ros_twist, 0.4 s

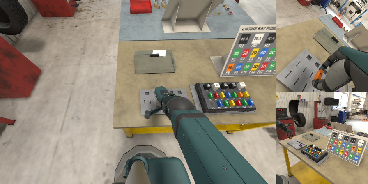R 45 445 114, 0 0 -100, 0 100 0, 13, tips 15 27 124, 15 66 125, 6 45 63. Base. Head 88 62. Camera -59 237 613, 2 47 -88, 100 -3 0

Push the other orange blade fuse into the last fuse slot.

twist: {linear: {x: 0.000, y: 0.000, z: 0.000}, angular: {x: 0.00, y: 0.00, z: 0.00}}
gripper: {position: 0.000}
thumb: {thumb_x: 0.000, thumb_y: 0.000, thumb_z: 0.000}
index: {index_x: 0.000, index_y: 0.000, index_z: 0.000}
middle: {middle_x: 0.000, middle_y: 0.000, middle_z: 0.000}
cmd_vel: {linear: {x: 0.268, y: 0.000}, angular: {z: 0.002}}
head: {pan: 0.00, tilt: 0.00}
